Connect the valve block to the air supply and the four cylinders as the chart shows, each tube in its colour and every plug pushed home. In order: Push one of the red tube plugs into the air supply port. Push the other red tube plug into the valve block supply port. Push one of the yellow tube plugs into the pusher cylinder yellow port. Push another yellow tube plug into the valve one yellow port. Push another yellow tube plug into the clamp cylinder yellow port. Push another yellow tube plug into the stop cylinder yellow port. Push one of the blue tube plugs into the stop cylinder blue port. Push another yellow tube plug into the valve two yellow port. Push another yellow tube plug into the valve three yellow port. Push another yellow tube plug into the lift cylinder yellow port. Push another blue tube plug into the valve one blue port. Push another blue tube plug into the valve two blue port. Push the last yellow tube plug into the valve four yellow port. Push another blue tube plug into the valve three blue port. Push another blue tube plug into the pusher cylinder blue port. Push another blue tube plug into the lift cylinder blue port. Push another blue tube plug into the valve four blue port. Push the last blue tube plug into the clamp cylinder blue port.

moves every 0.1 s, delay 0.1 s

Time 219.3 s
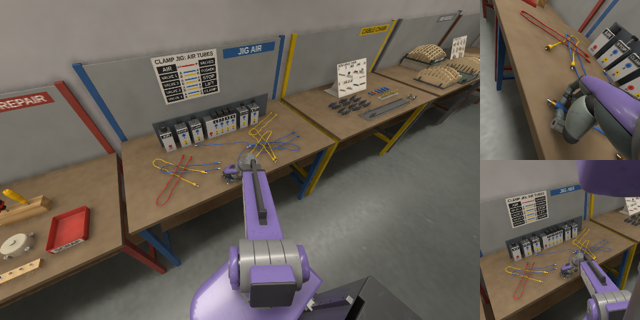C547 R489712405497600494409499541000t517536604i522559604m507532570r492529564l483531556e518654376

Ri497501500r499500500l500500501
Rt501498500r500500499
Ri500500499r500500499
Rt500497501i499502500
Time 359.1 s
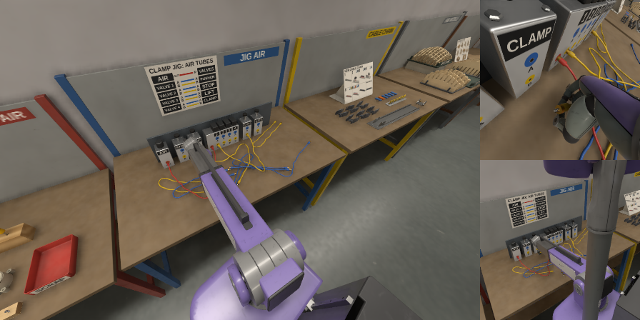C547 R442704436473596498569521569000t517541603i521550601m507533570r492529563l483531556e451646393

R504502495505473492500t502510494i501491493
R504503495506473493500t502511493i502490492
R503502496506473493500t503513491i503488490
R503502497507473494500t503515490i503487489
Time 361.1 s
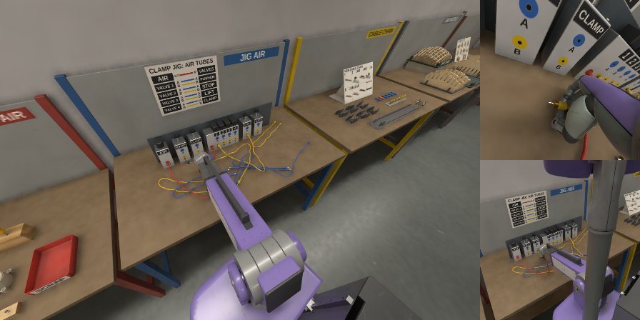C547 R444711434493600504502497600000t517533603i519562604m507534579r492530572l482531564e462655382

Rt500494501m499503508r500501503l500501502
Ri499504500m499501503r500501502l500501505
Rm500500501
hold
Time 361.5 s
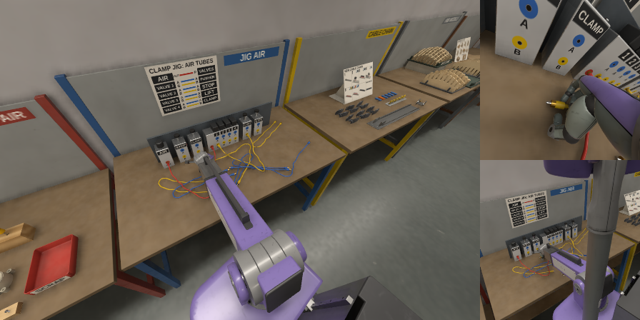C547 R444711434493600504501497600012t517526604i517570605m506536586r491531578l482532569e462655383

Ri500499500
Rt501499501m500501501
Rt500501500m500501500
Rt501504499i501496498m500499497r500499496l501500498
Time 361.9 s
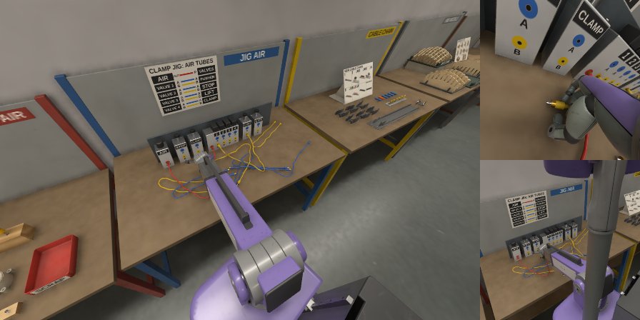C547 R444711434493600503501497600012t517526604i517569605m506536587r491532579l482532570e462655383

Rt501505499m500498496l501499496
Rt501503500m500498496r500499496
Rt500497501i499502501m500501503r500500501l500501502
Rt500495502i499503502m500501503l500501502
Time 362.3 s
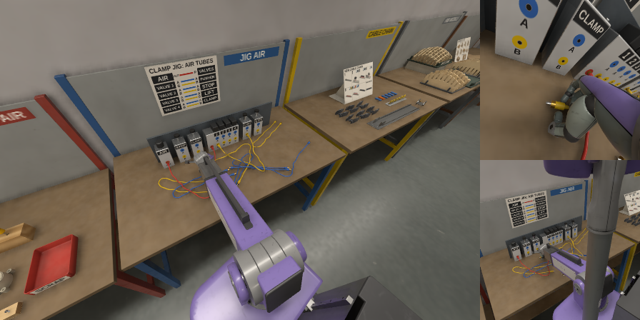C547 R444711434493600503501497600006t518530603i518566603m506535583r491531576l483531567e462655383

hold
Rt500496501m500501502l500501502
Rt500496501
Rl500500502
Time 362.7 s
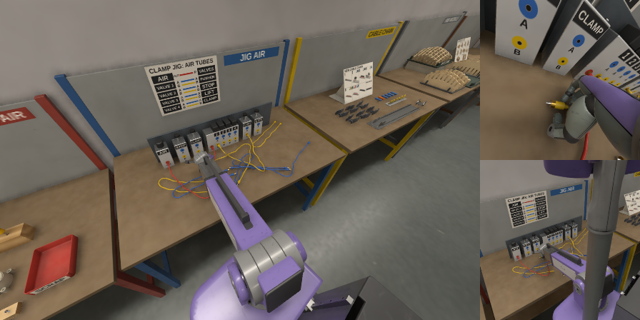C547 R444711434493600503502497600011t518526604i517569605m507536586r491531578l482533569e462655383

Rm499501501
Rt499498501
R501500500500498499500
R500500501500494498500
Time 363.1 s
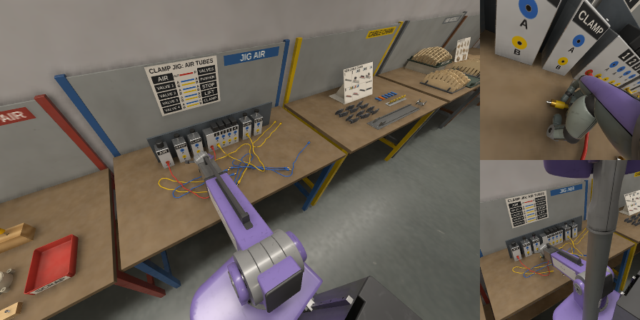C547 R444711434493600503501497600013t517525604i517569605m506536587r491531578l482532570e462655383

R500499501500490496500
R500499501501487495500
R499498501501485494500t500500501m501500500
R499498501501484494500
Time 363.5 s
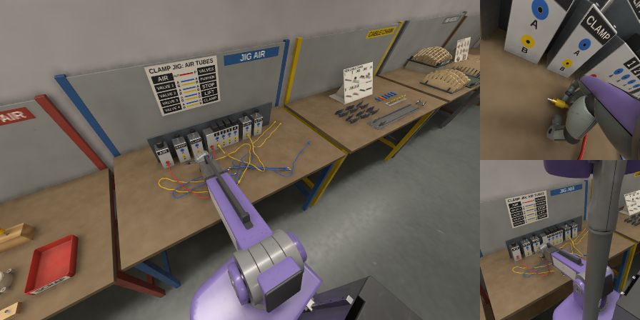C547 R444711434499600503486497599014t517524605i517569605m506536587r491531578l482532570e463655384

R499497501501485494500t500501500
R500497501501487495500t500502499
R499498501501489496500
R500498501501492497500
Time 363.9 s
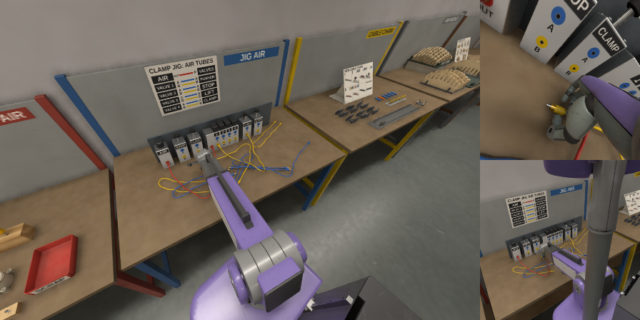C547 R444710434506600505468497595012t517526604i517569605m507536587r491531578l482532570e464654385

R500498500501494498500
hold
hold
hold
